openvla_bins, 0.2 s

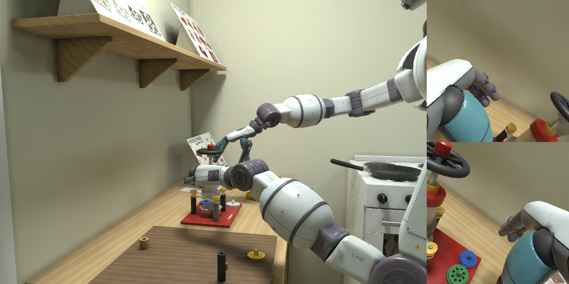R 79 85 1501, -17 98 14, -97 -19 13, 119, tips 21 -14 152, 30 130 154, 6 130 154. L -14 125 1210, -1 24 97, 100 -1 2, 90, tips 21 -3 154, 30 -113 155, 6 -113 154. Base. Camera 457, -1 -99 -12

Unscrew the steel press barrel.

128 128 128 128 128 128 255 128 128 128 128 128 128 128 128 128 130 132 151 129 128 128 189 128 127 128 128 128 128 128 128 128 128 128 128
